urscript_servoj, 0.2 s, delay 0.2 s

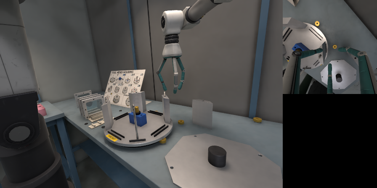R joints 91 36 -95 89 -89 84 -50, 544 -98 185, 0 2 -100, 23 -97 -2, 66, tips 0 -36 200, 35 20 200, -36 21 200. Torso joints 421. Base. Camera 19 -424 328, 67 70 -25, 70 -71 -10
servoj([1.5836, 0.6304, -1.6620, 1.5489, -1.5570, 1.4642, -0.8812])
rq_move(158)
set_thumb([0.000, -0.036, 0.200])
set_index([0.035, 0.020, 0.200])
set_middle([-0.036, 0.021, 0.200])
set_torso([0.421])
set_base([0.000, 0.000, 0.0000])

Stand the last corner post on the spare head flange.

servoj([1.5849, 0.6550, -1.6873, 1.4291, -1.5543, 1.4478, -0.1549])
rq_move(168)
set_index([0.031, 0.018, 0.200])
set_middle([-0.032, 0.018, 0.200])
set_base([0.000, 0.000, -0.0002])
